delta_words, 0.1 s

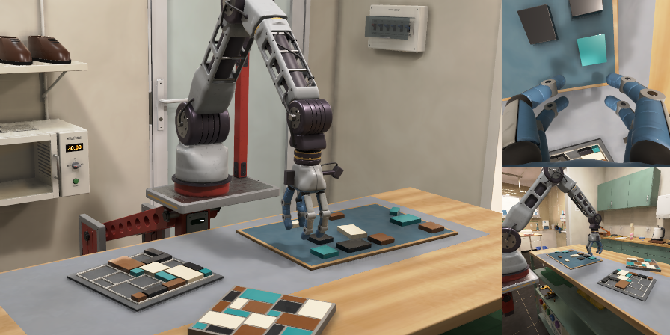R 129 494 1498, -1 100 0, 43 0 -90, 55, tips 18 -36 146, 18 35 146, -18 36 146, -18 -35 146. Camera 570, 1 23 97, 100 -2 0

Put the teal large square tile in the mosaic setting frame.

R right 42 down 7 away 9 ccw 7 open 1t500500500i500500500m500500500r500500500
